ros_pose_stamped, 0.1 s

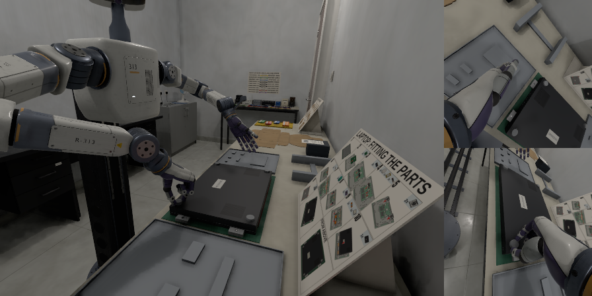R 384 -193 36, -1 1 -100, 49 87 0, 8, tips 15 31 124, 16 64 126, 7 45 70, -10 42 63, -22 41 57. L 465 256 110, 30 -81 -50, -54 -58 61, 30, tips 56 -104 74, 27 -143 97, 4 -154 102, -18 -145 97, -40 -123 85. Base. Camera 688 -690 380, -31 90 -30, 94 33 3
right_pose: {position: {x: 0.3844, y: -0.1929, z: 0.0363}, orientation: {x: -0.253, y: -0.968, z: -0.002, w: 0.007}}
right_gripper: {position: 0.0080}
right_thumb: {thumb_x: 0.0147, thumb_y: 0.0313, thumb_z: 0.1241}
right_index: {index_x: 0.0155, index_y: 0.0636, index_z: 0.1256}
right_middle: {middle_x: 0.0069, middle_y: 0.0450, middle_z: 0.0700}
right_ring: {ring_x: -0.0098, ring_y: 0.0420, ring_z: 0.0626}
right_little: {little_x: -0.0217, little_y: 0.0406, little_z: 0.0566}
left_pose: {position: {x: 0.4655, y: 0.2563, z: 0.1104}, orientation: {x: 0.847, y: -0.184, z: 0.267, w: 0.420}}
left_gripper: {position: 0.0295}
left_thumb: {thumb_x: 0.0559, thumb_y: -0.1040, thumb_z: 0.0741}
left_index: {index_x: 0.0268, index_y: -0.1434, index_z: 0.0971}
left_middle: {middle_x: 0.0043, middle_y: -0.1537, middle_z: 0.1017}
left_ring: {ring_x: -0.0177, ring_y: -0.1450, ring_z: 0.0974}
left_little: {little_x: -0.0397, little_y: -0.1229, little_z: 0.0853}
base: {forward: 0.0000, left: 0.0000, turn_left: 0.000}

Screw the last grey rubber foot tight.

right_pose: {position: {x: 0.3839, y: -0.1926, z: 0.0361}, orientation: {x: -0.253, y: -0.967, z: -0.002, w: 0.008}}
right_gripper: {position: 0.0136}
right_thumb: {thumb_x: 0.0160, thumb_y: 0.0272, thumb_z: 0.1241}
right_index: {index_x: 0.0151, index_y: 0.0678, index_z: 0.1256}
right_middle: {middle_x: 0.0069, middle_y: 0.0450, middle_z: 0.0697}
right_ring: {ring_x: -0.0098, ring_y: 0.0420, ring_z: 0.0622}
right_little: {little_x: -0.0216, little_y: 0.0406, little_z: 0.0567}
left_pose: {position: {x: 0.4654, y: 0.2564, z: 0.1104}, orientation: {x: 0.847, y: -0.184, z: 0.267, w: 0.420}}
left_thumb: {thumb_x: 0.0567, thumb_y: -0.1040, thumb_z: 0.0738}
left_index: {index_x: 0.0269, index_y: -0.1434, index_z: 0.0972}
left_middle: {middle_x: 0.0043, middle_y: -0.1528, middle_z: 0.1026}
left_ring: {ring_x: -0.0176, ring_y: -0.1447, ring_z: 0.0977}
left_little: {little_x: -0.0397, little_y: -0.1225, little_z: 0.0853}
